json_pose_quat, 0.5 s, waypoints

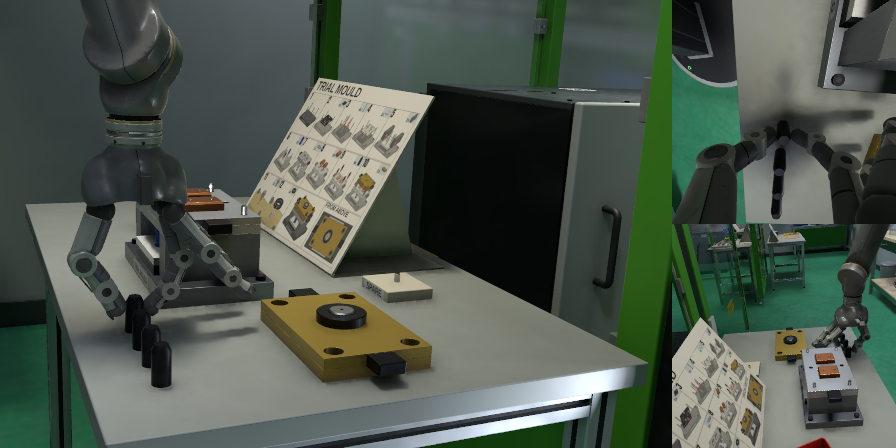R 352 -328 41, 0 0 -100, 99 -15 0, 18, tips 0 -22 176, 30 124 157, 0 19 178, -30 121 160. Camera 41 -1190 340, 55 81 -22, 83 -55 5
{"arm": {"position": [0.352, -0.328, 0.041], "rotation": [0.000, -0.757, -0.654, 0.000], "gripper": 0.018, "thumb": [0.000, -0.022, 0.176], "index": [0.030, 0.124, 0.157], "middle": [0.000, 0.019, 0.178], "ring": [-0.030, 0.121, 0.160]}}

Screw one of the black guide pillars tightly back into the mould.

{"arm": {"position": [0.352, -0.328, 0.066], "rotation": [0.000, -0.756, -0.655, 0.000], "gripper": 0.000, "thumb": [0.000, -0.006, 0.169], "index": [0.030, 0.118, 0.163], "middle": [0.000, -0.005, 0.167], "ring": [-0.030, 0.117, 0.164]}}
